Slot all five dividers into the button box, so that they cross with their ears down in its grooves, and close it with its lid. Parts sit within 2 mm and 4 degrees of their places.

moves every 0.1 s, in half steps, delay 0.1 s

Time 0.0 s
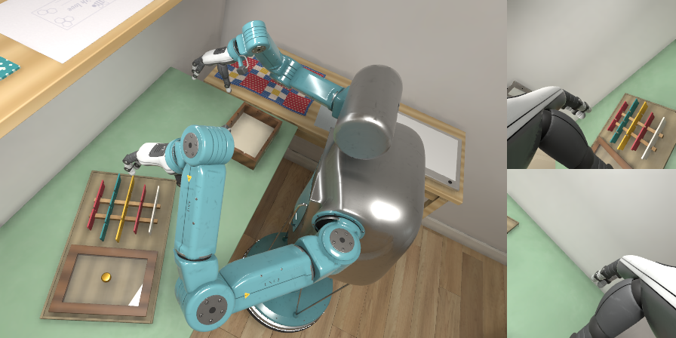C554 R506677451500600500406500535096t515488623i521606624m504606625e569677478 L481656345500600500594500465096t515512623i521394624m504394625e510658285

hold
B500504500
B501513500
B502526500
B503538500
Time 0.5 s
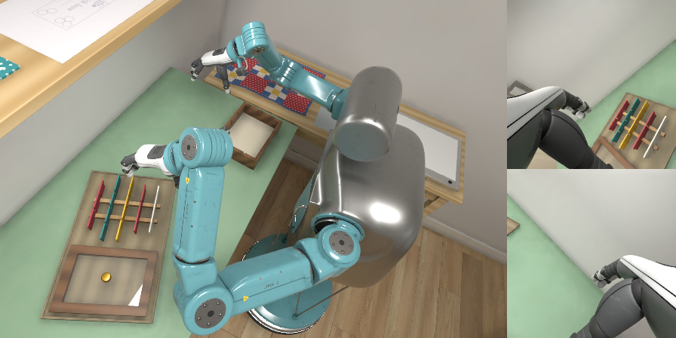C554 R504677448500600500406500535096t515488623i521606624m504606625e568677476 L480655342500600500594500465096t515512623i521394624m504394625e509658283

B504548500
B505556501
B505560501
B505561500
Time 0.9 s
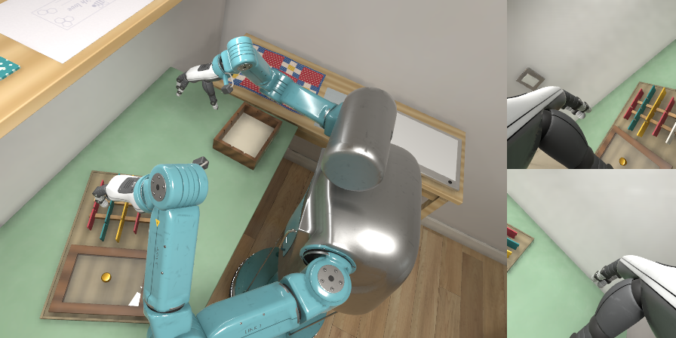C554 R494677427500600500406500535096t515488623i521606624m504606625e559677457 L470655321500600500594500465096t515512623i521394624m504394625e500658264

B505560500
B505555500
B504548500
B503539500
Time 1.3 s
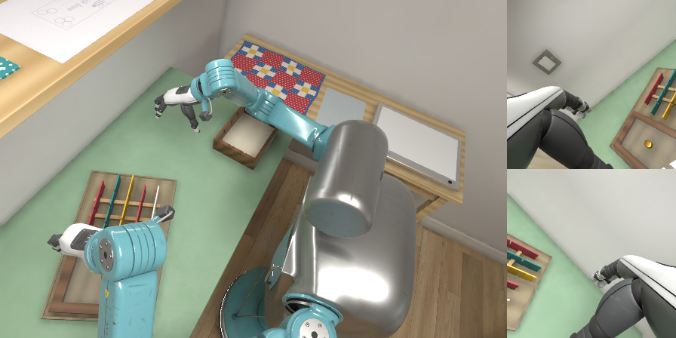C554 R483677403500600500406500535096t515488623i521606624m504606625e547677433 L459656297500600500594500465096t515512623i521394624m504394625e489658240

B502528500
B502515500
hold
hold
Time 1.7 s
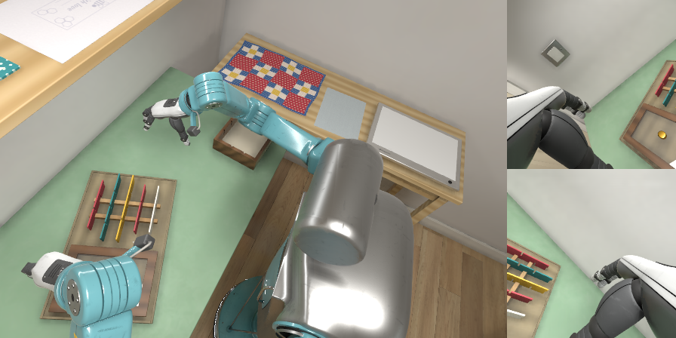C554 R478677393500600500406500535096t515488623i521606624m504606625e542677421 L454656287500600500594500465096t515512623i521394624m504394625e483658228

hold
hold
hold
hold
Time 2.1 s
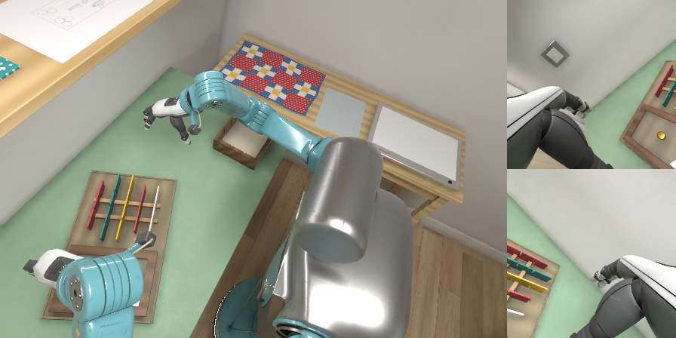C554 R479677394500600500406500535096t515488623i521606624m504606625e542677421 L454656288500600500594500465096t515512623i521394624m504394625e483658228

hold
R487510490500496500500t500501500e500496500
R473522480500492500500t500506502i500496501m500498500e498490502
R456536471500490500500t500501501i500498501e494488499
R445546463500488500500t500505501i500494501m500493500
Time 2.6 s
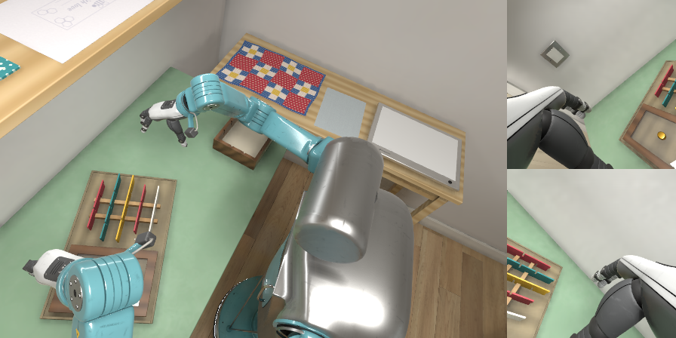C554 R476679392500600500405500532096t515490624i521604625m504606625e542676421 L454656288500600500594500465096t515512623i521394624m504394625e483658228

R439548460500486502500t500510500i500490500m500488500e482508475
R441550461500484502500t500512501i500488500m500488500
R443552461500484502500t500508499i500490500m500488500
R443556459500484500500t500507499i500489500m500488500
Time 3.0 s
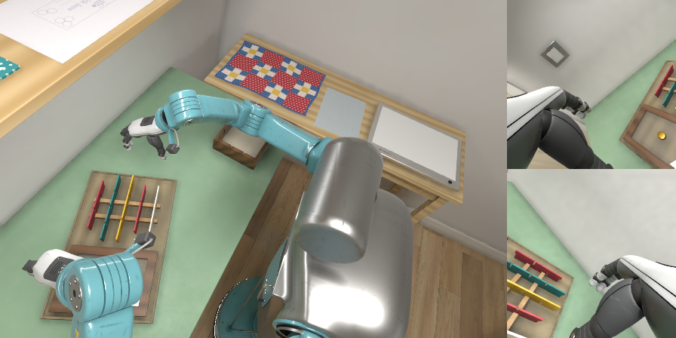C554 R464689384500600500403500523078t515501625i521593625m504594625e538677417 L454655288500600500594500465096t515512623i521394624m504394625e483658228

R443558461500484502500t500509500i500489500m500488500
R447562464500484502500t500511500i500489500m500488500
R449564466500486502500t500510500i500488500m500488500
R450566466500486502500t500510500i500490500m500493500
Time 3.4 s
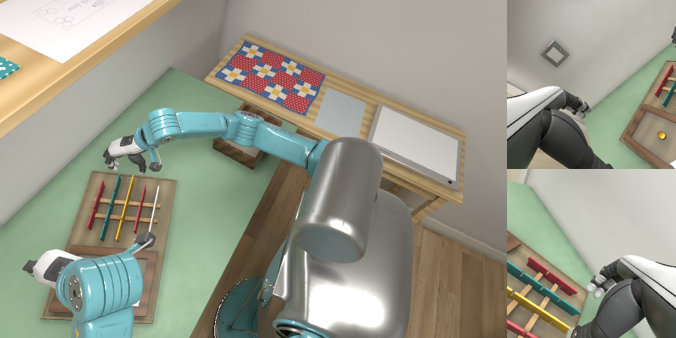C554 R452701376500600500401500512053t515511625i521579626m504579625e533681409 L454656288500600500594500465096t515512623i521394624m504394625e483658228

R454568467500488502500t500510500m500495500
R460568472500492502500t500503499i500496499
R471560479500496500500t501511498i500491498m500493499
R484548487t500503500i501500500m500498500
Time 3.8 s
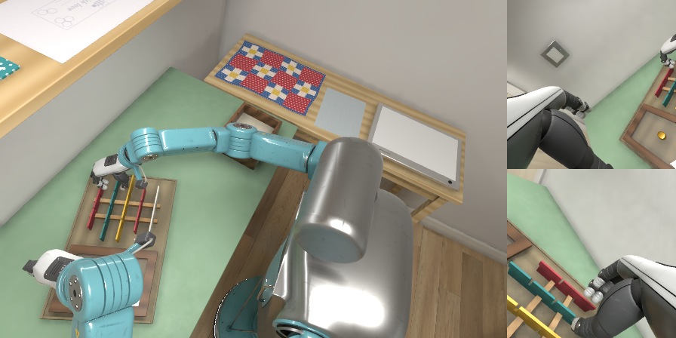C554 R442715370500600500400500503033t515522624i521569625m504571625e530685400 L454656288500600500594500465096t515512623i521394624m504394625e483658228

R493528493t500505500i500498500m500498500
Rt499498501i500504501m500502500
hold
hold
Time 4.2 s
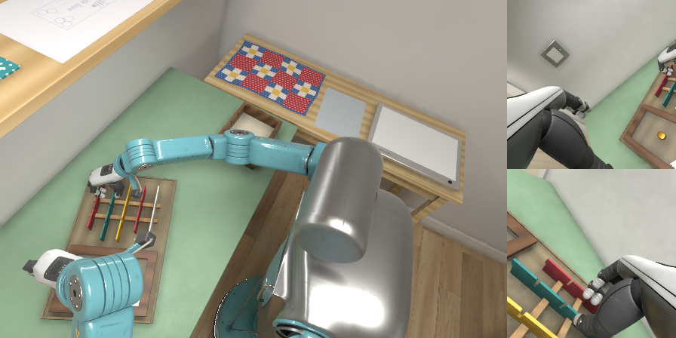C554 R440722368500600500400500503026t515526624i521566625m504568625e529687397 L454655288500600500594500465096t515512623i521394624m504394625e483658228

R500506502t500500499m500500501
R500514502t500502500i500499500m500498500
R500520500t500505500i500498500m500499500
R500524500t500501500m500497500
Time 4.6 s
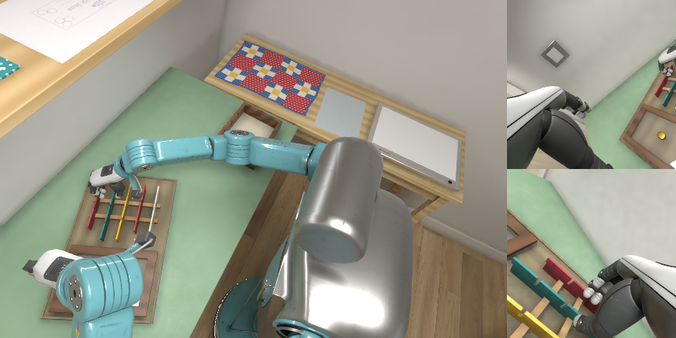C554 R440723368500600500400500503028t515526624i521568625m504568626e529688397 L454656288500600500594500465096t515512623i521394624m504394625e483658228

R500526500500498502500t500502500i500498500m500498500
R500526502t500506499i500495499m500497499
R500522502t500501500i500499500m500499500
R500516500t500504499i500497499m500498499
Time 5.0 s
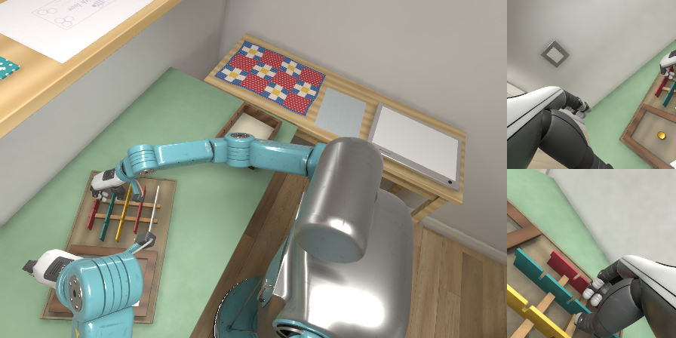C554 R440728368500600500400500502021t515529624i521565625m504565625e530691397 L454656288500600500594500465096t515512623i521394624m504394625e483658228

Rt500498500i500501500m500500501
hold
Rt500500501i500500501m500498501
Rt500503501i500497501m500494500
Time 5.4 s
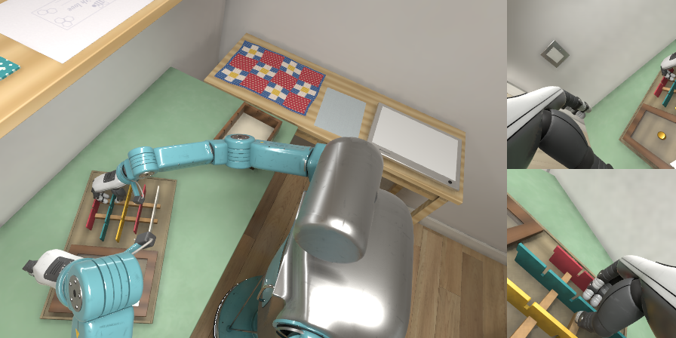C554 R440730368500600500400500502019t515530624i521564625m504565626e531692397 L454656288500600500594500465096t515512623i521394624m504394625e483658228

Rt500504500i500496500m500494499
Rt500505500i500494500m500494500
Rt500505500i500494500m500495500
Rt500504500i500494500m500495500
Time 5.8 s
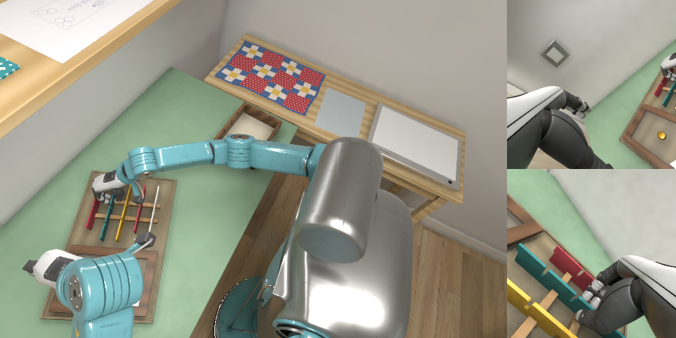C554 R440730368500600500400500502011t515534624i521560626m504558625e531692397 L454656288500600500594500465096t515512623i521394624m504394625e483658228

Rt500505500i500494500m500494500
Rt500505500i500494500
Rt500505498i500496498m500498498
R500502500t501516493i499491495m500495496
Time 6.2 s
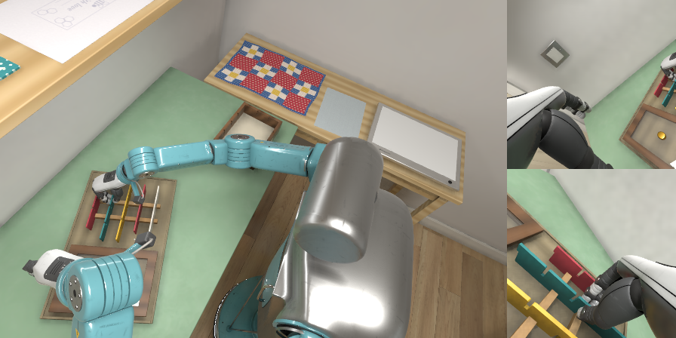C554 R440730368499600500400499502001t515537625i521554626m504553626e531692397 L454656288500600500594500465096t515512623i521394624m504394625e483658228

Rt503525488i498485492m501492495
Rt503527487i498483491m501491495
hold
Rt503525488
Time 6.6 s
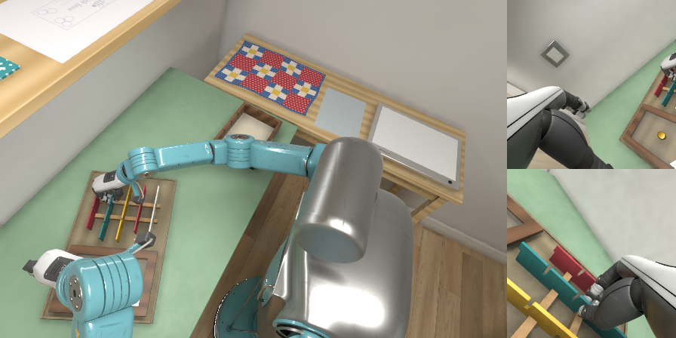C554 R440731368500600500400500502000t515540624i520553625m505553625e531692397 L454656288500600500594500465096t515512623i521394624m504394625e483658228

R500498500i498483492
R502494500
R504488501
R504486503
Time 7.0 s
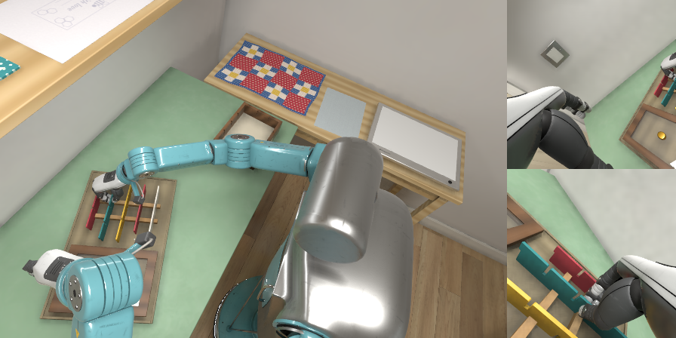C554 R440730368500600500400500502000t515540623i518553625m505553625e531692397 L454656288500600500594500465096t515512623i521394624m504394625e483658228

R502482500e497486508
R500480500
R500474500
R500470500
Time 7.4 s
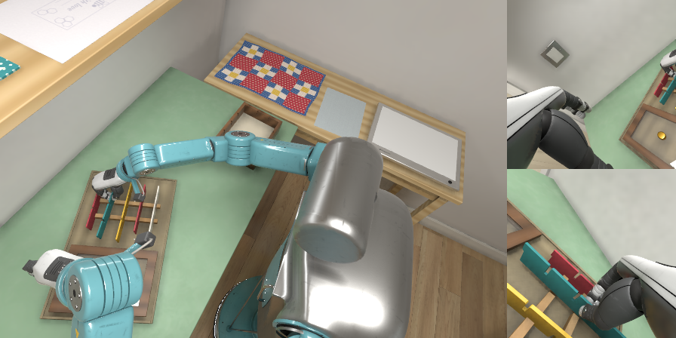C554 R440727368499600500400499502000t514540623i517553625m505553625e530689398 L454656288500600500594500465096t515512623i521394624m504394625e483658228

R500464500
R500462500i503481492
R500464500
R500468500
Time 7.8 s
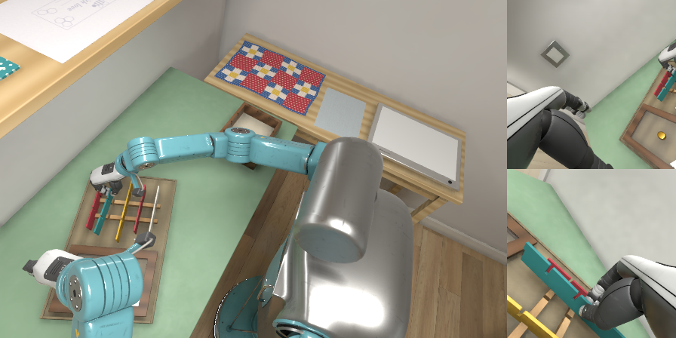C554 R441720368499600500400499502000t515540623i517553625m505553625e529686399 L454656288500600500594500465096t515512623i521394624m504394625e483658228

R500478500
hold
hold
hold
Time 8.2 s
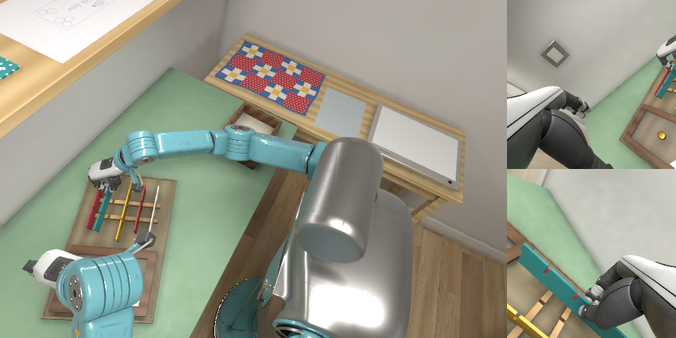C554 R441715368499600500400499502000t515540623i519553625m505553625e529684399 L454656288500600500594500465096t515512623i521394624m504394625e483658228

R507498509
R513494522
R523492538
R533490551500502500500
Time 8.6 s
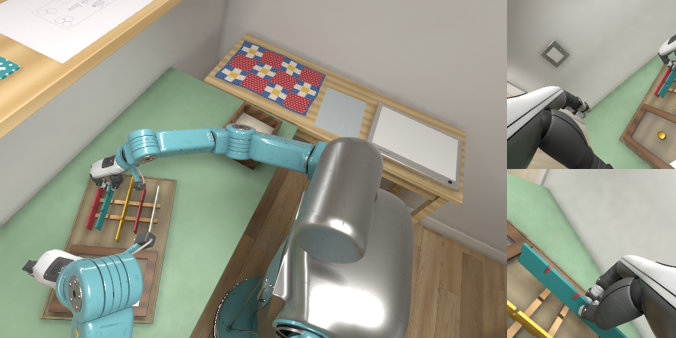C554 R442714370499600500400499502000t515540623i519553625m505553625e530685401 L454656288500600500594500465096t515512623i521394624m504394625e483658228

R543488563500506500500
R550484570498508500500
R555484577498508500500
R555488579500508502500e555502565
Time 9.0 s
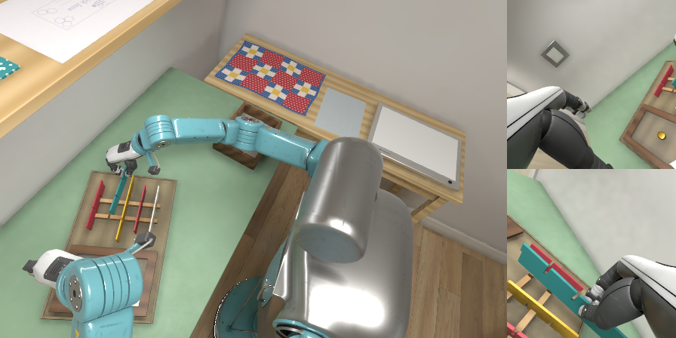C554 R450712383499600500400499505000t515540623i519553625m505553625e537687412 L454656288500600500594500465096t515512623i521394624m504394625e483658228

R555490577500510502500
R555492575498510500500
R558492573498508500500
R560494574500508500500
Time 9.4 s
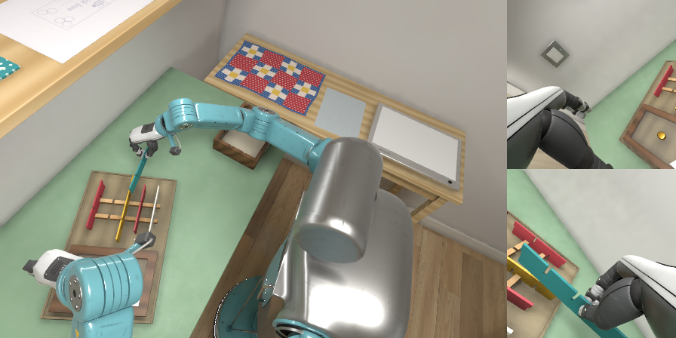C554 R462709399497600499401497512000t515540623i519553625m505553625e550688425 L454656288500600500594500465096t515512623i521394624m504394625e483658228

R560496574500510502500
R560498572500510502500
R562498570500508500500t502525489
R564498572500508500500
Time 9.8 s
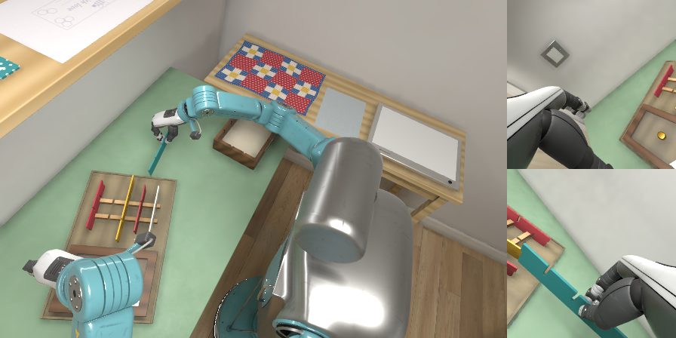C554 R475708414496600499402496519000t515540623i519553625m505553625e565688434 L454656288500600500594500465096t515512623i521394624m504394625e483658228

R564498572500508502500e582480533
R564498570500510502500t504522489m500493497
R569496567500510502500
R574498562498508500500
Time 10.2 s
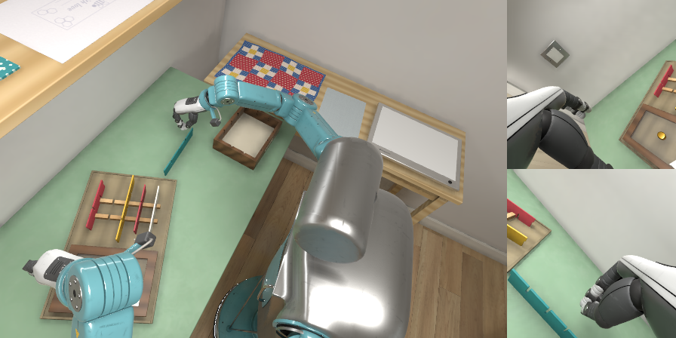C554 R489708430494600500403494525000t514544622i519550625m505550623e582684441 L454655288500600500594500465096t515512623i521394624m504394625e483658228

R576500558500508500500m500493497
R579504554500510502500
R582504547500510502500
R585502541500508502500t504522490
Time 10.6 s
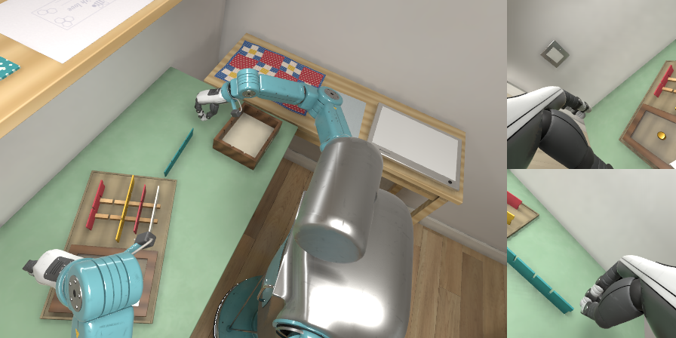C554 R505708442493600500405493531000t514544622i519551625m505549624e602675444 L454656288500600500594500465096t515512623i521394624m504394625e483658228

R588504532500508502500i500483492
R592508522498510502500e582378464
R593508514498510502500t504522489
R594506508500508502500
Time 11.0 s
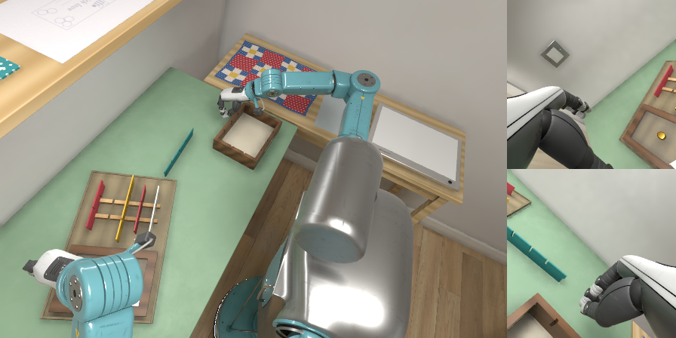C554 R523709449491600500408492537000t514545622i521550625m504549624e622651439 L454656288500600500594500465096t515512623i521394624m504394625e483658228

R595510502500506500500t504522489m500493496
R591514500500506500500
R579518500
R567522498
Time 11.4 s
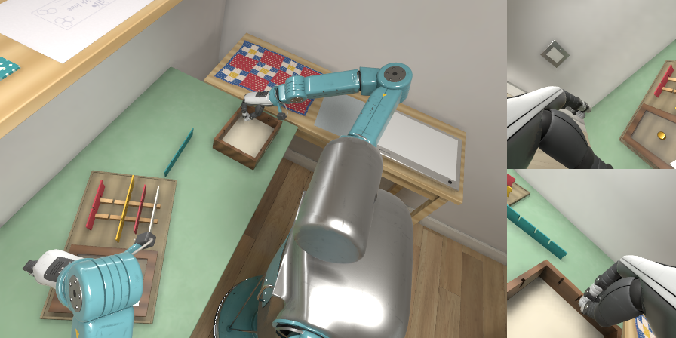C554 R543711449490599501410491542000t514545622i521550625m503548624e634634427 L454655288500600500594500465096t515512623i521394624m504394625e483658228

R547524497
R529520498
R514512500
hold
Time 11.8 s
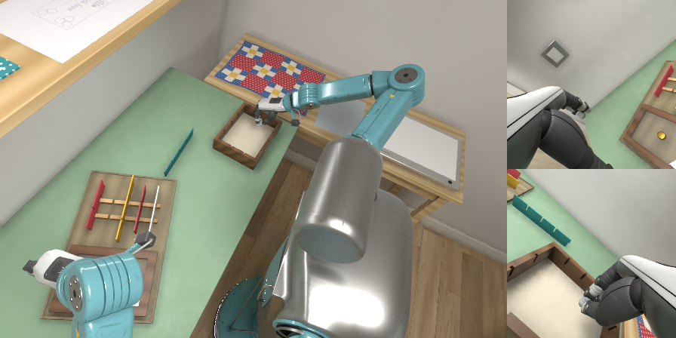C554 R554715449490599501410491543000t514546622i521550625m503548623e639631422 L454656288500600500594500465096t515512623i521394624m504394625e483658228

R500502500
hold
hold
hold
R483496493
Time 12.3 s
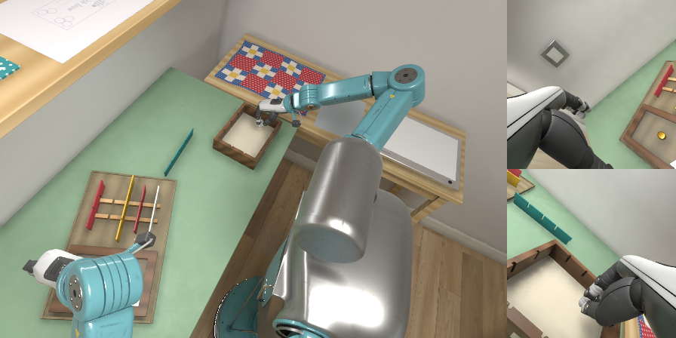C554 R554716449490600500410491543000t514546622i521550625m503548623e639631422 L454656288500600500594500465096t515512623i521394624m504394625e483658228

R461492488500498498500t503515493i498488494m501497498
R438488481t502501499i499499498m500504500
R421486474499496496500t501494502i500504500m500507502
R413484473499496496500t501489502i501508500m500509501
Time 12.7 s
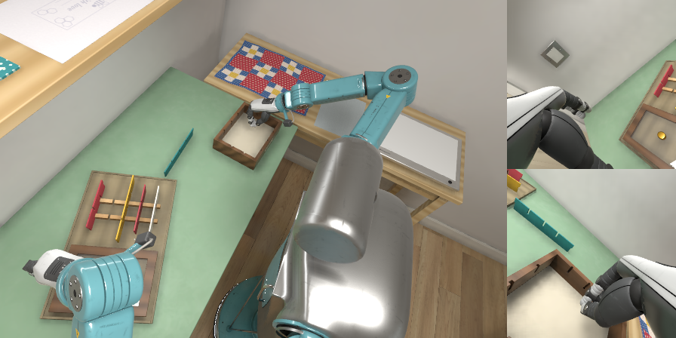C554 R545714446492600500409492542000t515544623i520553625m503550624e637635426 L454656288500600500594500465096t515512623i521394624m504394625e483658228

R415488473501496496500t500493502i501504501m501506502
R417490475501496496500t500492501i501507501m501507501
R417492473501496496500t500497500i500502500m500503500
R413496471t500495500i500504500m500505500
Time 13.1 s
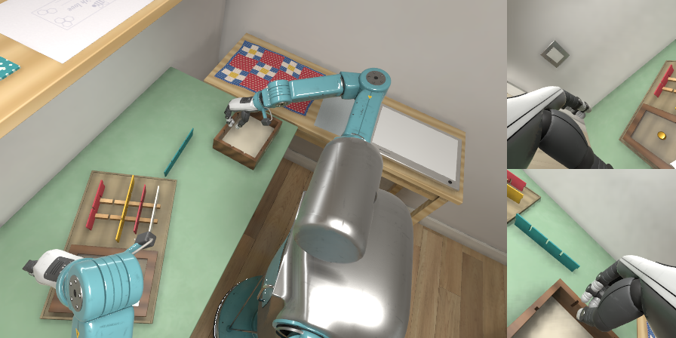C554 R527712440495600499408496539011t515534625i521560626m504560626e625649437 L454655288500600500594500465096t515512623i521394624m504394625e483658228

R414498469501498496500i500503500
R412502468501496496500e393608514
R412508466503496496500
R412514464503496496500
